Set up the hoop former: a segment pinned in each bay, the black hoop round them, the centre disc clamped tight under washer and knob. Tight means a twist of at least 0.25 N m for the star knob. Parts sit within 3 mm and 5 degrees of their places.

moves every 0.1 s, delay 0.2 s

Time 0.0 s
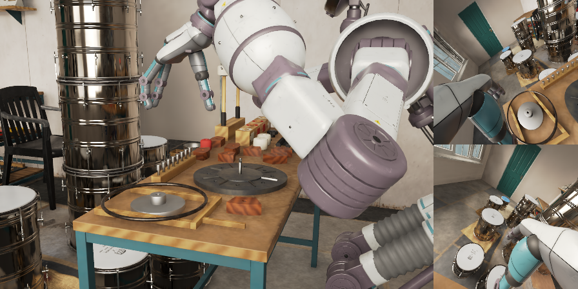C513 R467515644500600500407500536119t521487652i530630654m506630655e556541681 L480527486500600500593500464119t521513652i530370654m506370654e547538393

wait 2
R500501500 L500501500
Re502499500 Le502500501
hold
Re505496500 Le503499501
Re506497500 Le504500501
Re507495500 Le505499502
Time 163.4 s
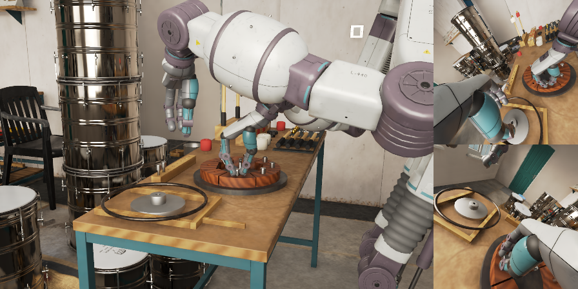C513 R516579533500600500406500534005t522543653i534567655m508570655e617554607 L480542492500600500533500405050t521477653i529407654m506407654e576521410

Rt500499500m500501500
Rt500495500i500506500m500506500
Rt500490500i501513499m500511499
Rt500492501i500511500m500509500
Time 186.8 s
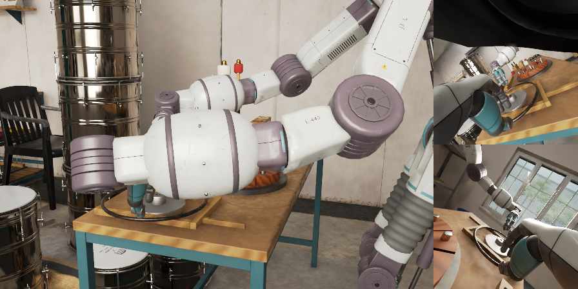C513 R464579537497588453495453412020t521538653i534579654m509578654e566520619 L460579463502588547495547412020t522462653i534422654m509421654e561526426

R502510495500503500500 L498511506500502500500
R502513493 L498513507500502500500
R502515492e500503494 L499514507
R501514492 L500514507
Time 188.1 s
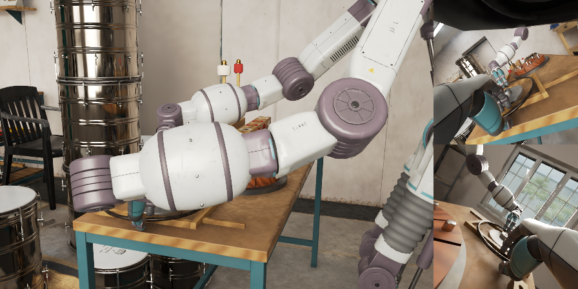C513 R465588532496588453492453412019t521539653i534579654m509578654e567523613 L460588468504588547492547412019t521461653i534422654m509421654e557528432

Rt500502501i500496500m500495500 Lt500497500i500504500m500505500
Rt500502501i500496500m500495500 Lt500503500i500504500m500505500
Rt500497500i500496500m500495500 Li500504500m500505500
Rt500497500i500496500m500495500 Li500504500m500505500
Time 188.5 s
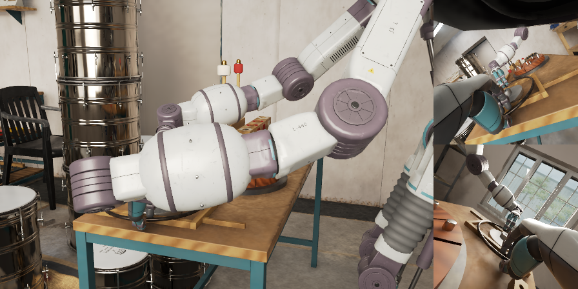C513 R465589532496588453492453412011t522542653i534575654m509573654e567523613 L460589468504588547492547412011t522457653i534425654m509426654e557528432

Ri500496500m500499500 Li500504500m500505500
Ri500496500 Li500504500m500501500
Ri500495500m500501499 Li500505500m500500499
Rt500503500i499499500m500497499 Li500503500
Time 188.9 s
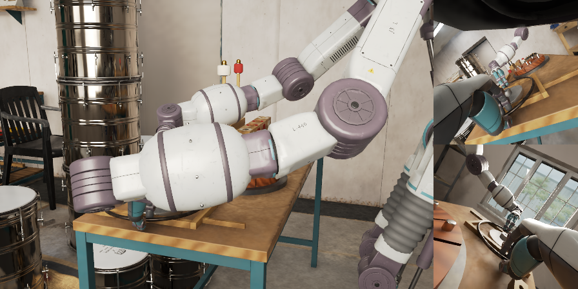C513 R465589532496588453492453412008t522541653i534570654m509569655e567523613 L460589468504588547492547412008t522459653i534430654m509432655e557528432

Rt501511497i498495498m499493497 Lt500493499i499503499m499506498
Rt502520494i498491496m499489496 Lt501485496i498507497m499510496
Rt502521492i498489495m499489495 Lt502478492i497510495m499513494
R499499501t502521493i498488496m499488495 L499499499t502480493
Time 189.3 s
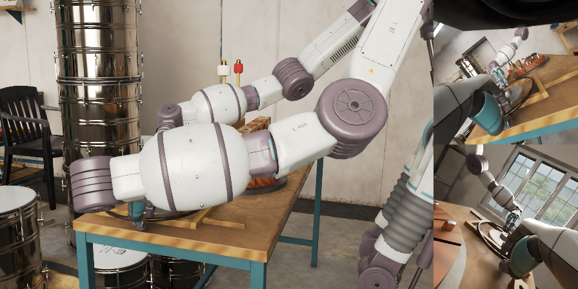C513 R465589532496588453492453412006t522543653i533569655m509569654e567523613 L460588468504588547492547412007t522459653i534432655m509432654e557528432

R499497501i498489496 L499497499t502479493i498511495m498513494
R499493500 L500493499t502480493i498511496
R500490500 L500490499
R500488501 L500488499
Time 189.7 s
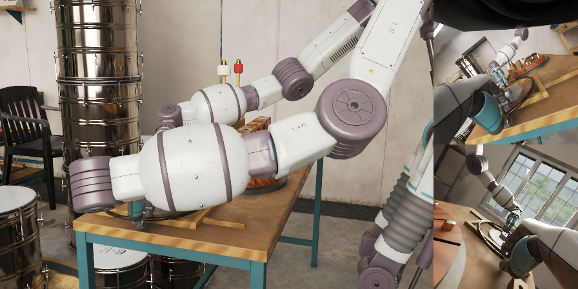C513 R465588532496588453492453412004t522544653i534568655m509568655e567523613 L459588468504588547492547412003t522457652i533433654m509433655e557528432

R501488501 L500487500
R501484501 L500483500
R502480502 L501479500
R505476506 L506476504
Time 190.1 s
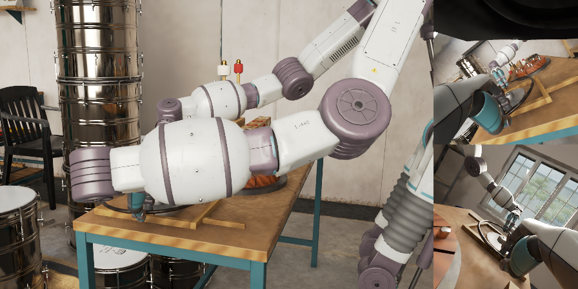C513 R465584532496588453492453412004t522544653i534568655m509568655e567522616 L459583468504588547492547412003t521457652i533433654m508433655e558528431

R509477511500499500500e506497523 L513477509500499500500
R513480516500498500500 L518479514500497500500
R515482519500497500500 L522483517500497500500
R517488521499496499500 L524489519501497500500
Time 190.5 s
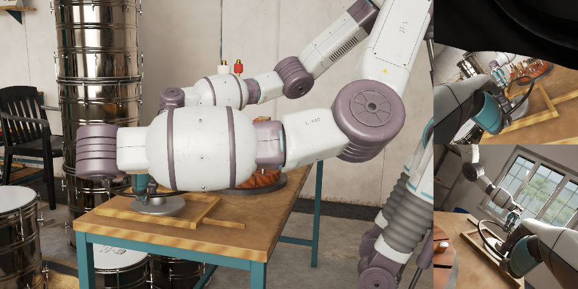C513 R467575535496589454493453412004t522544653i534568655m509568655e569522622 L463574471503588547493547412003t521457652i533433654m508433655e562528427

R517492523499496499500 L525492520501497499500
R517496523500496499500 L526496521501497499500
R517498523500497500500 L526498521501497500500
R518499523500497500500 L526499521501496500500
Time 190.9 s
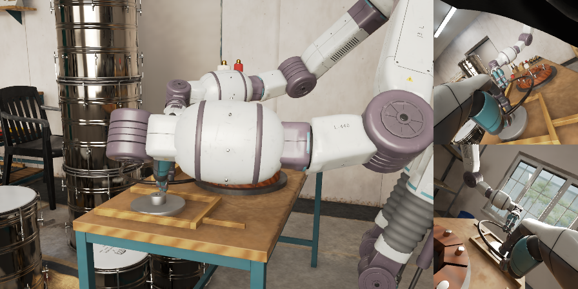C513 R474570543498588453497453412004t522544653i534568655m509568655e573522631 L472570479502589546497546411003t521457652i533433654m508433655e574532425

R519500523500496499500e512500520 L526499521500496500500
R518500523500496499500e511498519 L527500522500497500500e530507500
R517500523500496500500e512499518 L526500522501497500500e529506500
R518499523500496500500e513499517 L526499522501497500500e529507503
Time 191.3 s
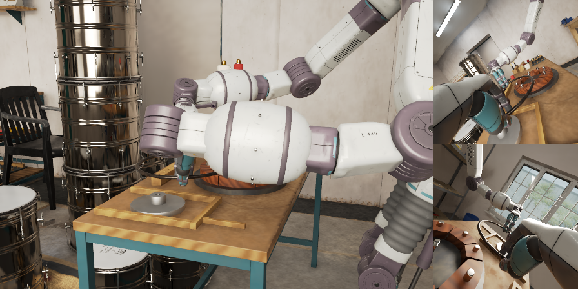C513 R482570552500588453501453412004t522544653i534568655m509568655e579523639 L483570488499589546501546411003t521457652i533433654m508433655e587537425

R518500523500496499500e513499517 L526500522501497500500
R518500523500496499500e512499516 L526499521500496500500
R518500523500496500500e513499516 L526500522500496500500
R517499522500497500500e513499515 L526499521501497500500
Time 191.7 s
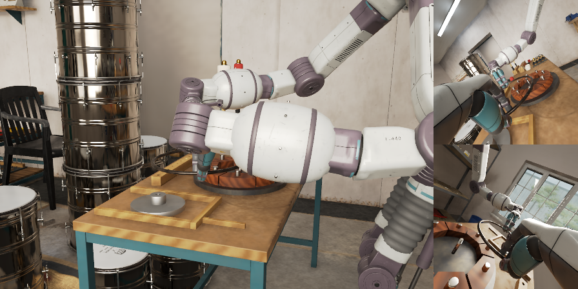C513 R489570561503588453505453412004t522544653i534568655m509568655e584523646 L493570497497588547505547412003t521457652i533433654m508433655e598540426

R517499523500497499500e513498515 L526499522501497500500
R518499523500496499500e512498515 L526499522500497500500
R518500523500496500500e513498515 L527500522500497500500
R518499522500496500500e513497515 L526500521501496500500
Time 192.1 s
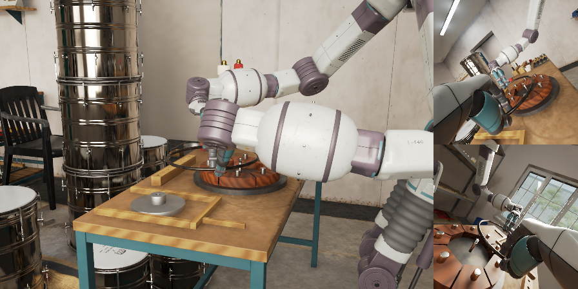C513 R496570570505588454509453412004t522544653i534568655m509568655e590523653 L503570506495588546510547412003t521457652i533433654m508433655e610542428

R518499523500496499500e513497514 L526500522501496500500
R518500523500496499500e512497514 L526500522500497500500
R517501523500497500500e513497513 L527500523500497500500
R517503522500497500500e513497512 L526502522500497500500
